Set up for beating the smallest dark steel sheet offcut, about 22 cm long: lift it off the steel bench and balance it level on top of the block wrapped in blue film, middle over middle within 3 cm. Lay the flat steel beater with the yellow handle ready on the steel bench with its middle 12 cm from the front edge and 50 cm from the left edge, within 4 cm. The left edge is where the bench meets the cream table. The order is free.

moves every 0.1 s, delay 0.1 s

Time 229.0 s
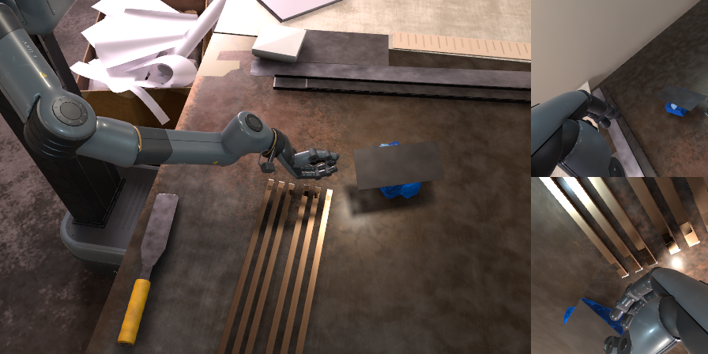C553 R538693403600501509498600509020t517529623i525565624m506565624r486565621e419628370 L505593470500600500401500517096t517513622i529394623m506393625r482393621e461574559

R461488484499501516500t500483500i502517500m500515500r498517500e495448472
R457487484499501518500t500482500i502518500m500518500r499513501
R455486482499501520500t500482500i502517500m500517500r499515500
R454486481499501521500i501511500r499512500
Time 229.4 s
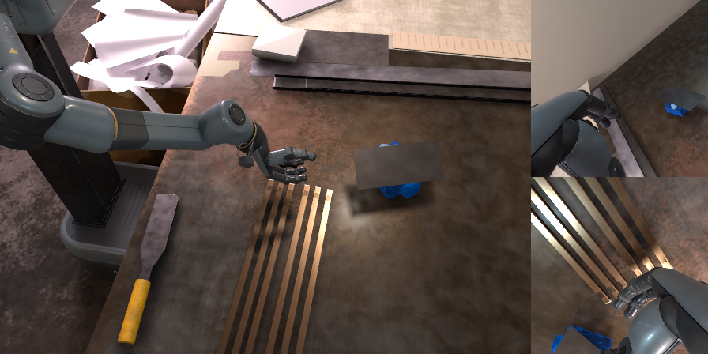C553 R521688396596525508474596507057t517510623i527584625m506583624r484582622e417608359 L505593470500600500401500517096t517513622i529394623m506393625r482393621e461574559

R453487480499501521500
R451489478499502521500t500498500
R450492477499502522500
R450495478499501522500
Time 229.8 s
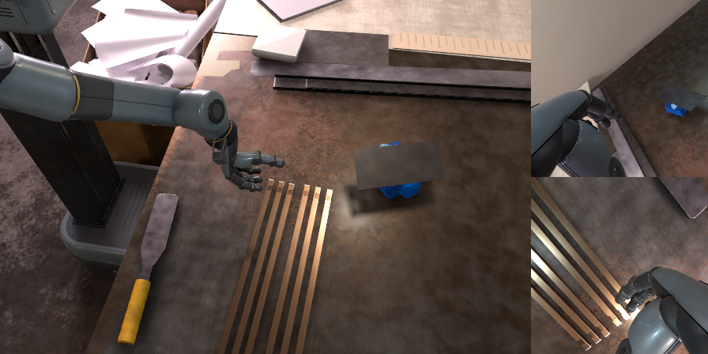C553 R499684387585553505447584507075t517501623i528592625m506592624r483592621e411586354 L505593470500600500401500517096t517513622i529394623m506393625r482393621e461574559

R451499480499501522500
R453503481499501523500
R453506481499501523500
R454507481499501522500
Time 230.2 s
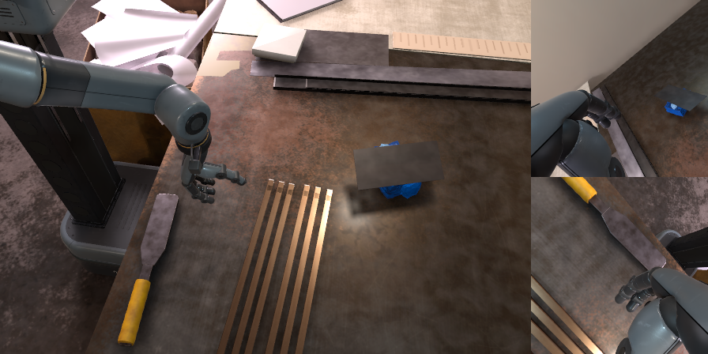C553 R477685378563578504422563507075t517501623i528592625m506592624r483592621e404577352 L505593470500600500401500517096t517513622i529394623m506393625r482393621e461574559

R453509481499501522500
R452511481499501523500
R451512480499501523500
R453514480499501522500e505504501
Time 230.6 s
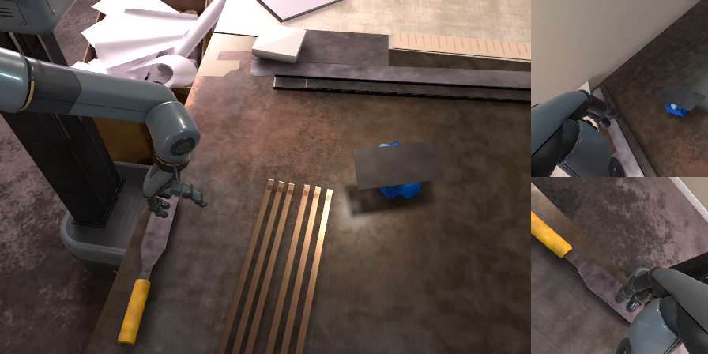C553 R456689370535594502407535508075t517501623i528592625m506592624r483592621e400577351 L505593470500600500401500517096t517513622i529394623m506393625r482393621e461574559

R462522483499501521500
R475528488499501519500
R487530493499501515500
R497527498499501510500
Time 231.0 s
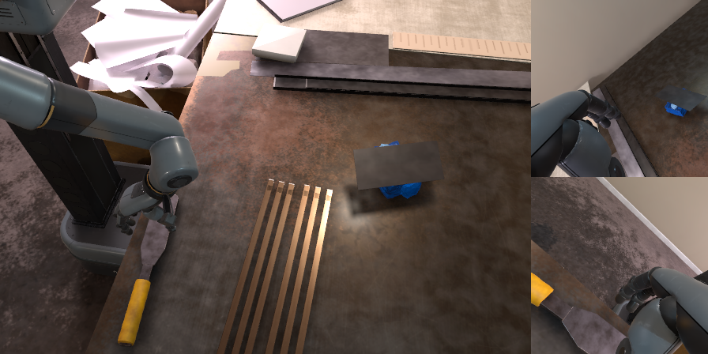C553 R440700364506600501401506509075t517501623i528592625m506592624r483592621e406582352 L505593470500600500401500517096t517513622i529394623m506393625r482393621e461574559

R500516500
R500505500500500501500
hold
hold
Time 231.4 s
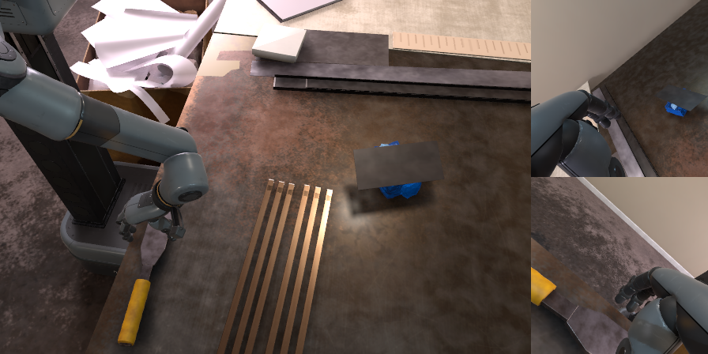C553 R440706363500600501400500510075t517501623i528592625m506592624r483592621e413588354 L505593470500600500401500517096t517513622i529394623m506393625r482393621e461574559

R500505499
R501511498
R501514498499499500500
R500514499
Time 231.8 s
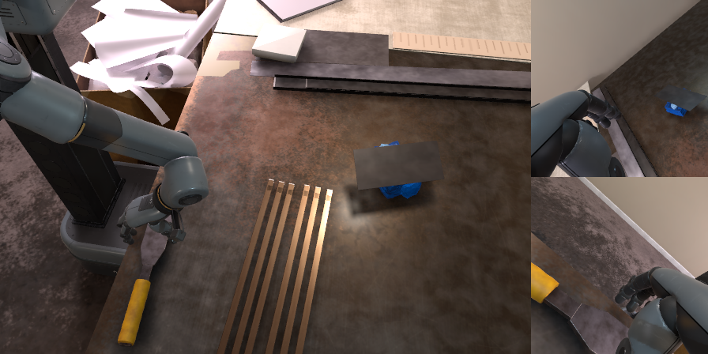C553 R440709363500600501400500509075t517501623i528592625m506592624r483592621e414590355 L505593470500600500401500517096t517513622i529394623m506393625r482393621e461574559

R500511500
R500508500
R499506499
R500504499e503500502
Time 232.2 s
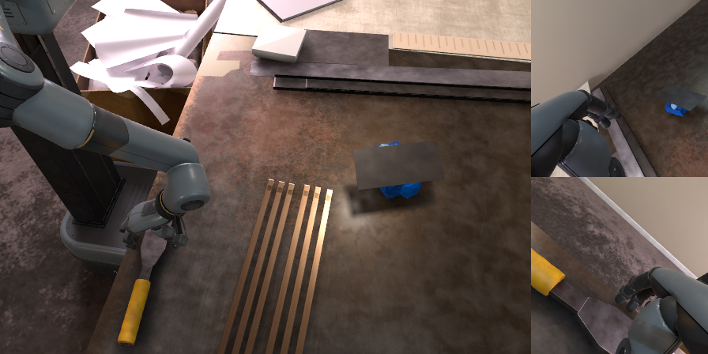C553 R440713363500600500400500509075t517501623i528592625m506592624r483592621e416593356 L505593470500600500401500517096t517513622i529394623m506393625r482393621e461574559

R500502500
hold
hold
hold
Rt500506500i499494500m500495500r500496500
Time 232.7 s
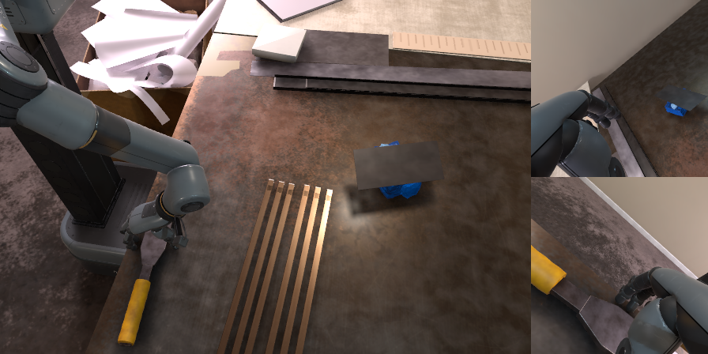C553 R440714363500600500400500509075t517501623i528592625m506592624r483592621e417594356 L505593470500600500401500517096t517513622i529394623m506393625r482393621e461573559

hold
Rt500506500m500495500r500496500
Rt500505500i499494500m500495500r500496500
Rt500505500i499494500m500495500r500496500
